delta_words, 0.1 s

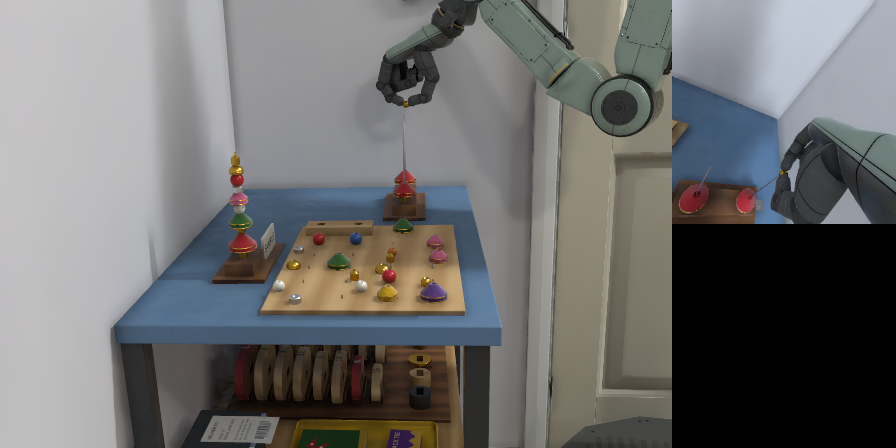R 127 203 1457, -6 100 2, -86 -6 51, 1, tips 22 41 129, 25 68 131, 8 54 77, -13 51 69. Base. Camera 1155, -1 29 96, 100 4 0

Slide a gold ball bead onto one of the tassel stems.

R right 2 away 9 tipaway 0 close 1t501504498i501495497m500500501r500500500 B500500500
